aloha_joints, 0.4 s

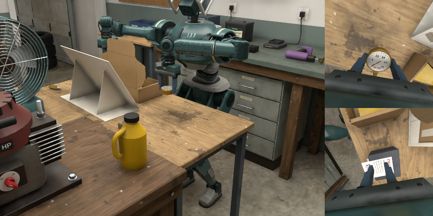R joints 95 72 -75 115 100 -107 -45, 379 -329 137, 0 0 -100, 100 0 0, 30. L joints 105 48 -96 105 -79 93 -115, 445 204 107, 1 0 -100, 13 -99 0, 63. Torso joints 304. Base. Camera 1462 1212 637, -64 -66 -40, -71 70 -1
[1.839, 0.835, -1.669, 1.840, -1.375, 1.616, -2.015, 0.57, 1.651, 1.258, -1.304, 2.013, 1.750, -1.866, -0.788, 0.27, 0.304, 0.000, 0.000, 0.000]

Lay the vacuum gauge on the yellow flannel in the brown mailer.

[1.869, 0.620, -1.647, 1.895, -1.314, 1.586, -1.839, 0.48, 1.650, 1.258, -1.305, 2.014, 1.748, -1.865, -0.789, 0.27, 0.304, 0.000, 0.000, 0.000]
